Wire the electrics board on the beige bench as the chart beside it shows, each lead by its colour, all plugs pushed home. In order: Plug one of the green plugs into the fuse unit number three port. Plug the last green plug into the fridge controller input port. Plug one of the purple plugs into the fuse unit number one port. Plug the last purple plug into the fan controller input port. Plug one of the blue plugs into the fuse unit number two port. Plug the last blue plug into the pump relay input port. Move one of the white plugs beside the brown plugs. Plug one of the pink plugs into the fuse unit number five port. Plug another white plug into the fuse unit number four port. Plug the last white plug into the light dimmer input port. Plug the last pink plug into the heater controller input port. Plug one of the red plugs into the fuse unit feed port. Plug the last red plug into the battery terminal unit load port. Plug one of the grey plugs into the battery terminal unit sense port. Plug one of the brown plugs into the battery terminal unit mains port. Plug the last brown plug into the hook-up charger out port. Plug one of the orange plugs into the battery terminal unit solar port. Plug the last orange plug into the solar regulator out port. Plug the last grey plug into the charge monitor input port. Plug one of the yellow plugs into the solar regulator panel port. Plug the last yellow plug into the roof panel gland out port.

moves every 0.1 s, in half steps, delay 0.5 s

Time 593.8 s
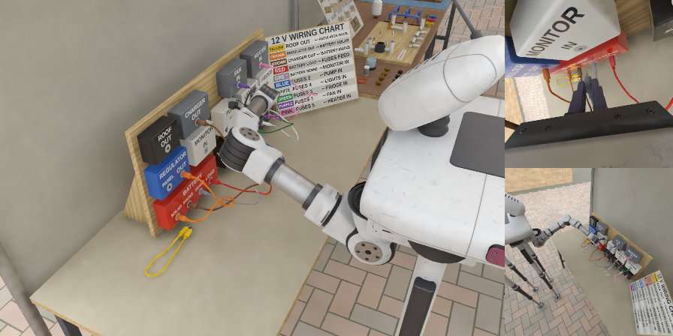C538 R464722544440577479539552576012e485663468

R488498504500498500500
R488498504
R491500504
R491500504
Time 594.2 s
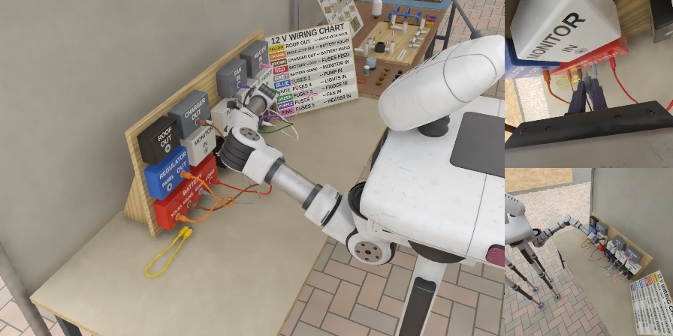C538 R463722545440577479539552576012e485663469

R489498506
R488498504
R488500504
R492500503
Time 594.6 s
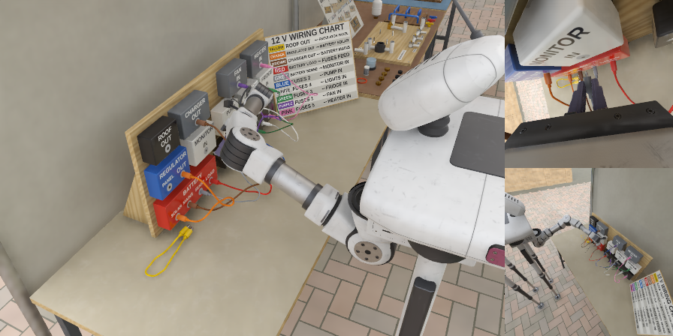C538 R460722545440577478539552576012e485664469

R497500502
hold
hold
hold
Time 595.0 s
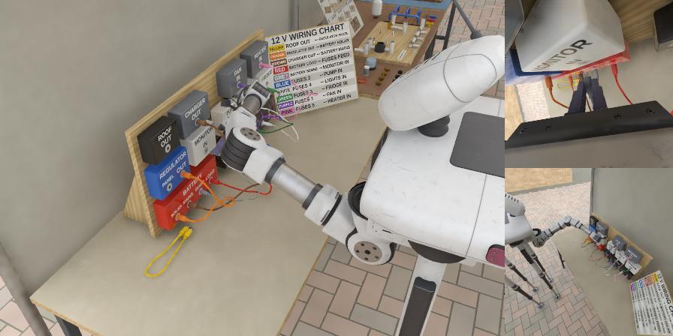C538 R458722546440577478539552576012e486664470

R498500501
R497500502500500497500
hold
R497500502500498500500
R497500502500498500500
R497500502
